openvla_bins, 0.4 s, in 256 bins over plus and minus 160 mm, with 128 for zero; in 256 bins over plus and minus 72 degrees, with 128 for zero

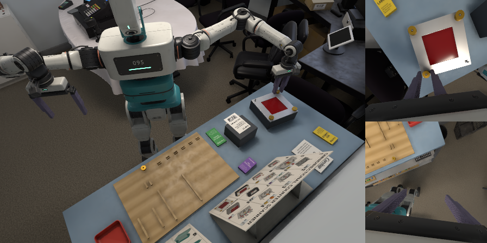R -475 -36 875, 7 63 78, -99 11 0, 128. L 525 -171 1163, 8 62 78, -97 22 -8, 29. Base. Camera 930, -7 -62 -78

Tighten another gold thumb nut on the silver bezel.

128 128 128 128 128 128 255 128 128 128 128 128 128 27 128 128 128
